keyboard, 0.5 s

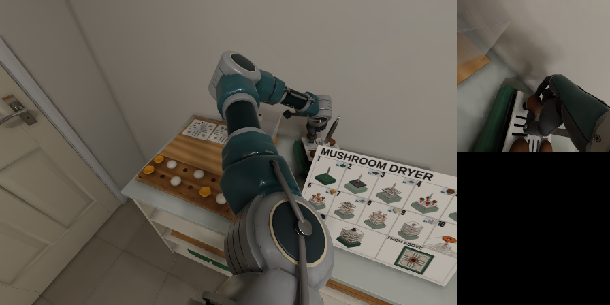R 356 498 585, 23 97 -8, 33 0 94, 22, tips 17 21 106, 17 72 107, 6 44 67, -10 42 60, -22 40 54. Base. Head -68 45. Camera 612, 0 71 70, 100 0 0

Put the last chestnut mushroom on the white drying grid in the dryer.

> f18 x4
